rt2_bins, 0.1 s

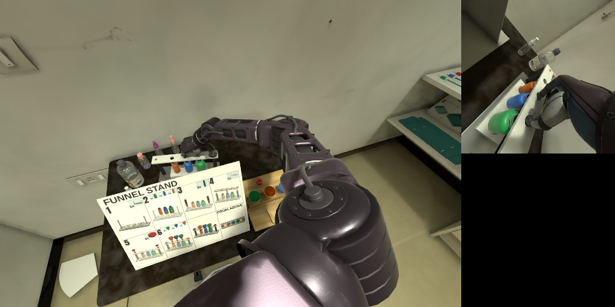R 555 -243 131, 19 -12 -98, 58 82 2, 21, tips 13 16 104, 13 62 105, 5 38 53, -8 36 47, -19 35 43. Base. Head -42 52. Camera 106 -54 743, 45 -41 -79, -68 -74 0

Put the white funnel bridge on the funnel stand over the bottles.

0 128 128 127 128 128 128 235 128 128 128 128 128 128 128 128 128 128 128 128 128 128 128 128 128 128 128 128
